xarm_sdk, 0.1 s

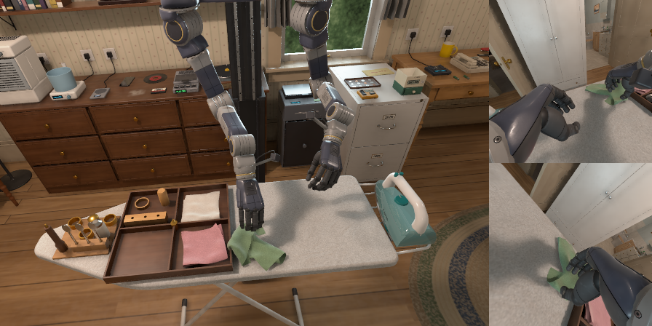R 537 -37 929, 8 -10 -99, 98 19 6, 34, tips 15 22 124, 21 71 125, 4 72 125, -13 72 122, -28 74 109. L 460 157 1001, 15 -50 -85, -98 0 -18, 28, tips 15 -25 124, 21 -69 126, 4 -68 125, -13 -69 122, -27 -71 109. Base. Camera 1123 -77 1649, -77 3 -64, 8 100 -5
right.set_servo_cartesian([536.8, -37.2, 929.2, 176.5, 6.5, 100.6])
right.set_gripper_position(299)
right.move_thumb(15.1, 22.4, 124.1)
right.move_index(21.1, 70.8, 125.0)
right.move_middle(3.7, 71.5, 125.1)
right.move_ring(-12.6, 71.8, 121.8)
right.move_little(-27.8, 74.0, 109.1)
left.set_servo_cartesian([460.0, 156.8, 1000.9, -168.2, -29.7, -95.9])
left.set_gripper_position(250)
left.move_thumb(14.6, -25.3, 124.4)
left.move_index(20.9, -68.5, 125.6)
left.move_middle(3.5, -68.4, 125.4)
left.move_ring(-12.9, -68.6, 121.6)
left.move_little(-27.3, -70.9, 109.2)
base.move(0.0, 0.0, 0.0)

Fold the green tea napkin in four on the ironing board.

right.set_servo_cartesian([535.2, -39.4, 928.1, 175.8, 6.9, 95.0])
right.set_gripper_position(300)
right.move_thumb(15.3, 22.3, 124.1)
right.move_middle(3.8, 71.6, 125.1)
right.move_ring(-12.6, 71.4, 121.8)
right.move_little(-27.8, 74.2, 109.1)
left.set_servo_cartesian([460.0, 156.9, 1001.1, -168.2, -29.8, -95.9])
left.set_gripper_position(252)
left.move_thumb(14.7, -25.1, 124.4)
left.move_index(20.8, -68.6, 125.6)
left.move_middle(3.6, -68.5, 125.3)
left.move_little(-27.2, -71.1, 109.2)
